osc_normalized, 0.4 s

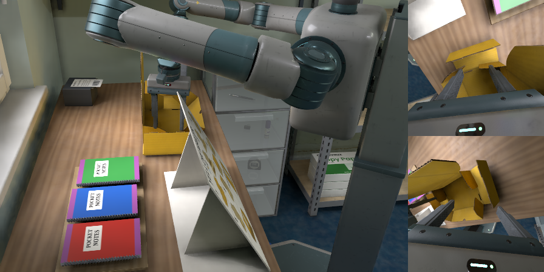R 642 -197 933, -15 40 -90, -1 -91 -41, 123. L 521 62 859, 3 1 -100, 92 40 3, 74. Base. Camera -84 1063 1492, 37 -78 -50, -90 -44 3

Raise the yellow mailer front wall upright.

[-0.016, 0.057, -0.053, -0.288, 0.121, -0.464, -0.99, 0.000, 0.000, 0.000, 0.000, 0.000, 0.000, -0.15, 0.000, 0.000, 0.000]
